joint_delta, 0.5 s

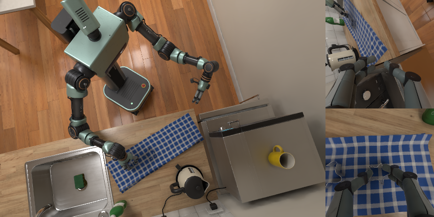R joints 16 52 104 36 -92 123, 548 -511 39, 42 -25 -87, -44 -90 5, 27, tips 0 -24 145, 12 14 148, -12 27 147. L joints 57 -1 59 47 -101 -64, 682 54 116, 12 -73 -68, -10 67 -74, 18, tips 0 18 146, 12 -17 147, -12 -17 147. Torso joints 670. Camera 627 -266 1225, -9 14 -99, 85 52 0

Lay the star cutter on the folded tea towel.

R487496496494515500485t500508498i500493498m500494498 L500500500500500500499t500500500i500499500m500499500
